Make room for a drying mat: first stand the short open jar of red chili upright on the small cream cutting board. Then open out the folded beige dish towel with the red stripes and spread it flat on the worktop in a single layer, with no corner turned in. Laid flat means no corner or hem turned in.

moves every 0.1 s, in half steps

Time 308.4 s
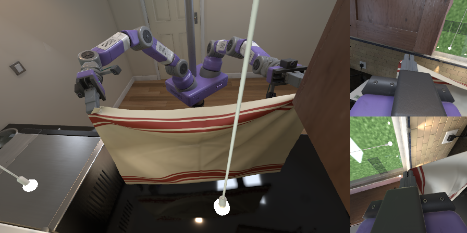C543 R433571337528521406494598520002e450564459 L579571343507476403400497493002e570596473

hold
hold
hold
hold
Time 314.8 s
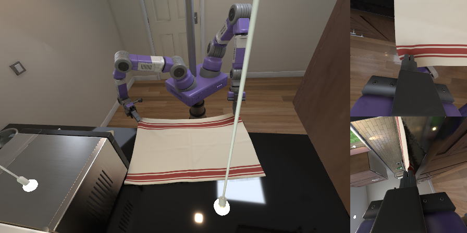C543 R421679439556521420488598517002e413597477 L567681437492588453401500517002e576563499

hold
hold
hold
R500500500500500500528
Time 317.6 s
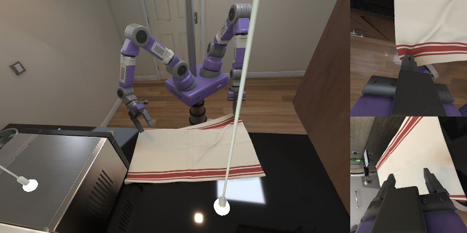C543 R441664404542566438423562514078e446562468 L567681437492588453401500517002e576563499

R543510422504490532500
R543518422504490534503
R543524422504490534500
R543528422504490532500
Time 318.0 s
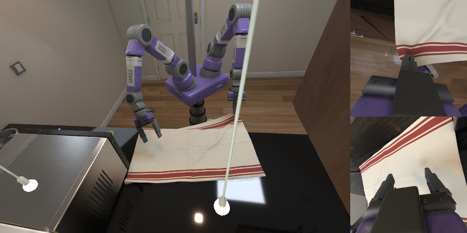C543 R451667387529577443409540508084e450562462 L567681438492588453401500517002e576563499

R541532422504490532500
R541532422504490532504
R539530427504490532500
R538528431504490530500e566524433
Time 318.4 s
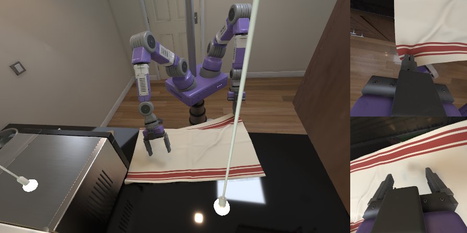C543 R460674370514584448402517501088e456568449 L567681437492588453401500517002e576563499

R532524435503492528500e577524438
R527520444503494524500e582524445
R518512464502496516500
R506504487
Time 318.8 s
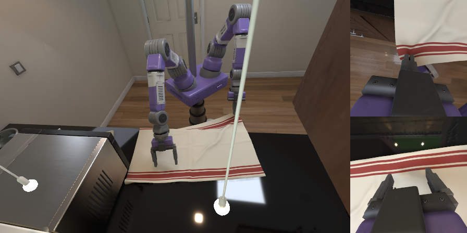C543 R466679358502587450400501496088e472573438 L567681437492588453401500517002e576563500

hold
hold
hold
R500502500
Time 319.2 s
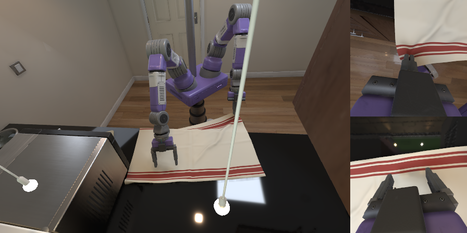C543 R466679358502587450400500496088e472573438 L567681437492588453401500517002e576563500

hold
hold
hold
hold
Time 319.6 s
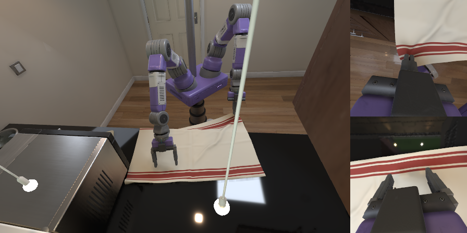C543 R466679358502587450400500496088e472573438 L567681437492588453401500517002e576563500

hold
hold
hold
hold
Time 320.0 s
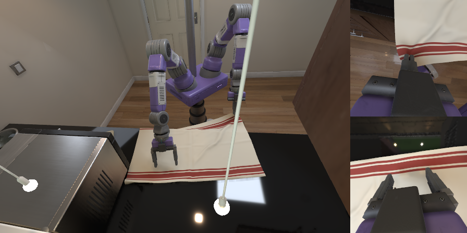C543 R466679358502587450400500496088e472573438 L567681437492588453401500517002e576563500

hold
hold
hold
hold
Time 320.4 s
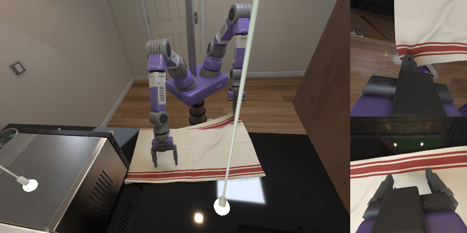C543 R466679358502587450400500496088e472573438 L567681437492588453401500517002e576563500

hold
hold
hold
R500524504
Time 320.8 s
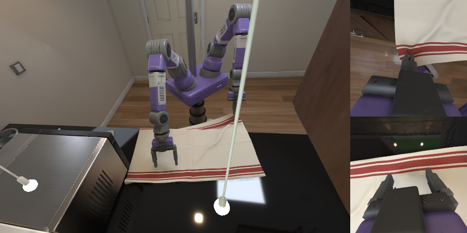C543 R466679358502587450400500496088e472573438 L567681437492588453401500517002e576563500

R501546508
R501544506
R502530504
R502514502
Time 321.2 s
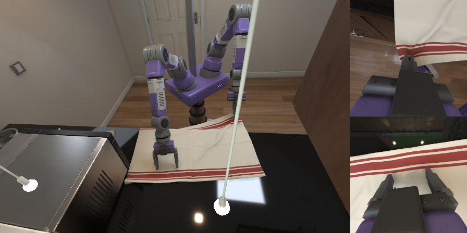C543 R466687359502586450400500496088e468578435 L567681437492588453401500517002e576563500

hold
hold
hold
hold
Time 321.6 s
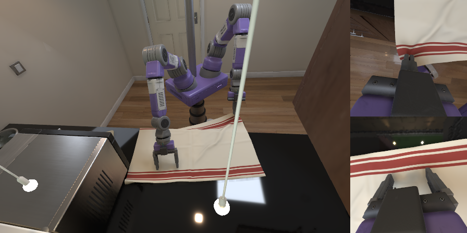C543 R466687359502586450400500496088e468578435 L567681438492588453401500517002e576563500

L500500500500500500533
hold
hold
hold
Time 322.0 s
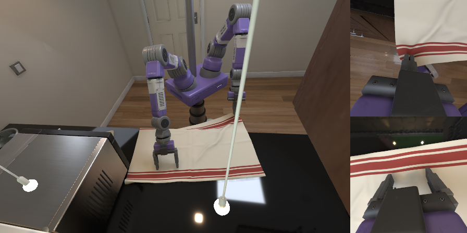C543 R466687359502586450400500496088e468578435 L567681438492588453401500517007e576563500

hold
hold
hold
hold
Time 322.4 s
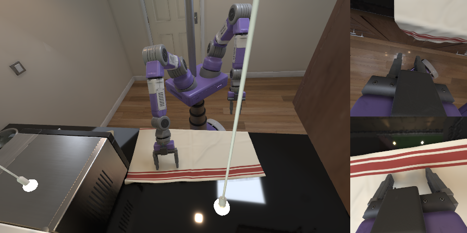C543 R466687359502586450400500496088e468578435 L567681438492588453401500517035e576563500

hold
L500496498
L497490492498498500505
L489484473492490499500
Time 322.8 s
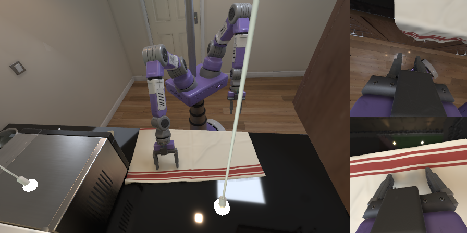C543 R466687359502586450400500496088e468578435 L567680437492588453401500516035e576563500

L480482454488482498513
L472480441484476498500
L471482433482474498513e403508478
L471488431482472498500e396518475
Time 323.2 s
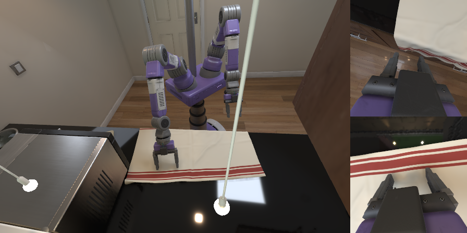C543 R466687359502586450400500496088e468578435 L562676425502582442400502499053e559563496

L469496431480472499503
L471504433479472497500
L474510435481472496503
L472512435482472498500
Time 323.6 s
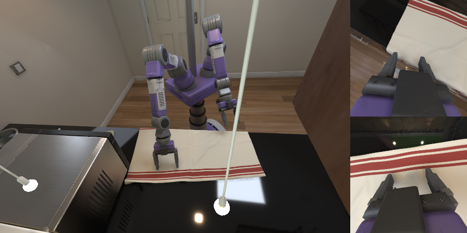C543 R466687359502586450400500496088e468578435 L556676410517572433403502478059e537572490

L474520441482476498500
L483538462488484498500
L492550483494492499500
L499542494
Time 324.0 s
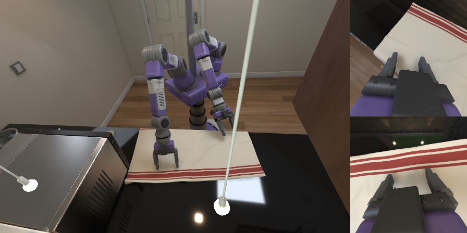C543 R466687359502586450400500496088e468578435 L552683401526566429406500465059e522586487

L500528500
L500512500
hold
hold
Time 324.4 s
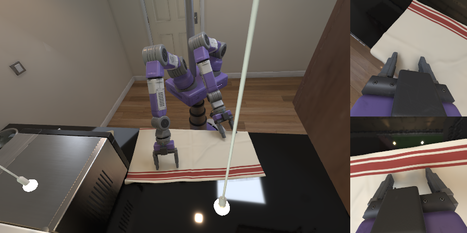C543 R466687359502586450400500496088e467578435 L552686401527565429406500465059e522588485

hold
hold
hold
hold
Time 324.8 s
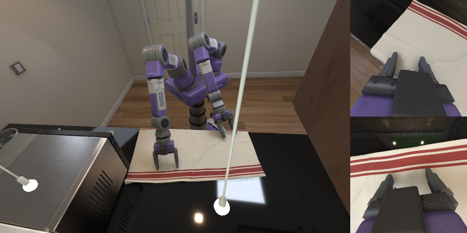C543 R466687359502586450400500496088e468578435 L552686401527565429406500465059e522588485

hold
hold
hold
hold
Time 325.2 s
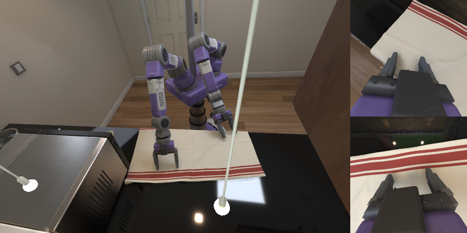C543 R466687359502586450400500496088e468578435 L552686401527565429406500465059e522588485

hold
R506506499502504500500 L512506484502506500500
R514506496502510500500 L526506467502510500500
R520506496502512500500 L535506457502512502500
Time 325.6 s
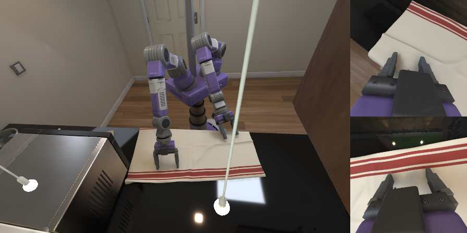C543 R467687359500586450400500500088e471577434 L554686398524565428405500468059e527588483

R520506496500512500500 L535506457502514502500
R516506496500512500500 L533506456502514500500
R516506496502514500500 L531506454502514500500
R518506496502514500500 L529506454502514500500
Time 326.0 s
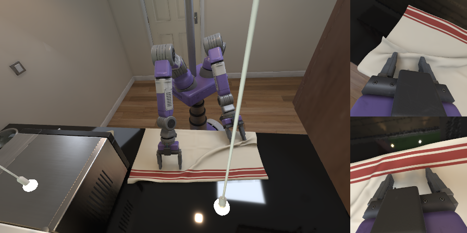C543 R470687358495586450400500510088e479577433 L560686388517565426402500478059e541590477

R517506494500514500500 L529506454500514500500
R513506494500512500500 L527506454500514500500
R511506495502512500500 L525506459502512500500
R510506497 L517506474
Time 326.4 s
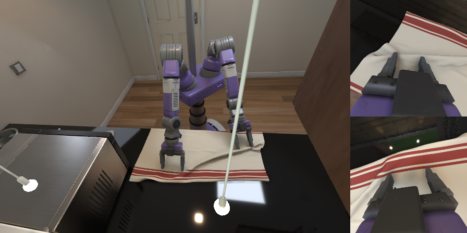C543 R473687357490586451402500519088e488578432 L566686378509565425401500488059e554594473

hold
R500506500
hold
hold
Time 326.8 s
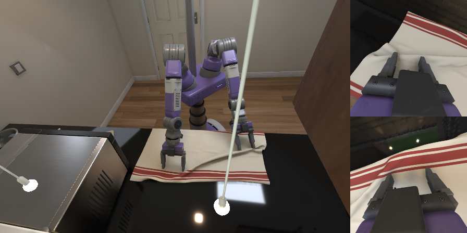C543 R473687357490587451402500520088e489578432 L567686377509565425401500488059e555594473

hold
hold
hold
hold
